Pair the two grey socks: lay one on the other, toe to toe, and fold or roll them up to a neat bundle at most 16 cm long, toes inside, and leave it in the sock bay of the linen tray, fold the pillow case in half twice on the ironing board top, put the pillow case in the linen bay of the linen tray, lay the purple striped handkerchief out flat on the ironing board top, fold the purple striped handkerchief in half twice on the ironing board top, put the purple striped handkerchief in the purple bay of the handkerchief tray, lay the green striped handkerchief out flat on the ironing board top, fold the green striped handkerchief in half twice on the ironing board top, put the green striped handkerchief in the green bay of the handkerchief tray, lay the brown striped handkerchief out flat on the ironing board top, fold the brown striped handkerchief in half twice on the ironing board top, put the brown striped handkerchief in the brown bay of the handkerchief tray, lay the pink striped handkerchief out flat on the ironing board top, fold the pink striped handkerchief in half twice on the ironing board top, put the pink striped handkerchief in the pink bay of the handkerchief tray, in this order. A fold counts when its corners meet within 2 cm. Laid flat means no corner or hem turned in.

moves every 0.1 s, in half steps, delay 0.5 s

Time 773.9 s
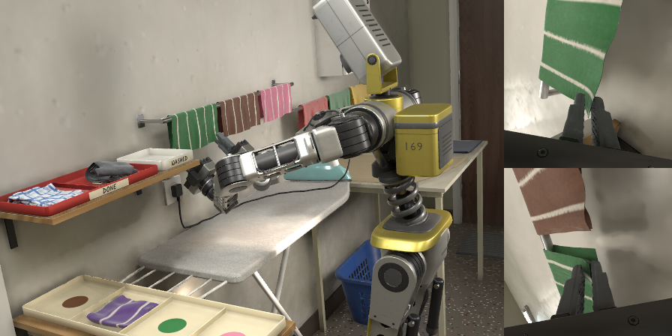C514 R460584726437433540443574535010e553585728 L433586683437433540443574536010e479587600

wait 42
R500500500500500500495 L500500500500500500490
R500500500500500500495
R500500500500500500495
hold
hold
hold
hold
hold
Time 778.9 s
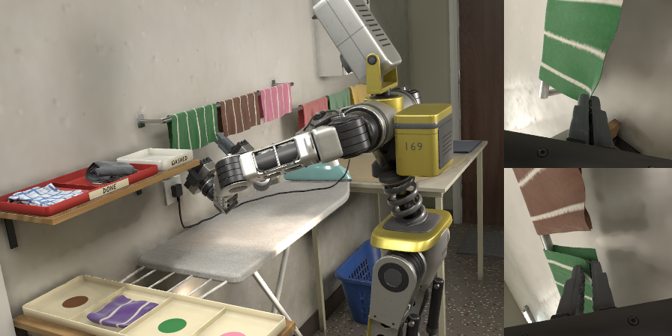C514 R460584726437433540443574535010e553585728 L433586683437433540443574536002e479587600

hold
hold
hold
hold
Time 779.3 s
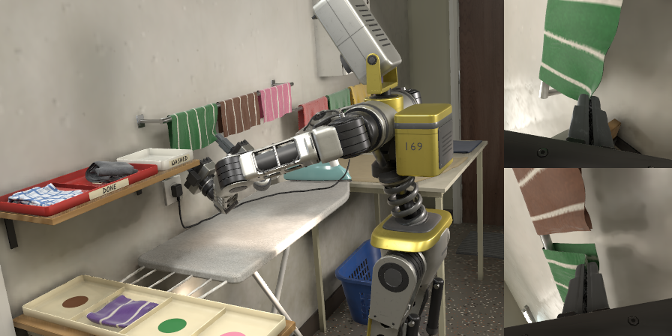C514 R460584726437433540443574535002e553585728 L433586683437433540443574536002e479587600

hold
hold
hold
hold
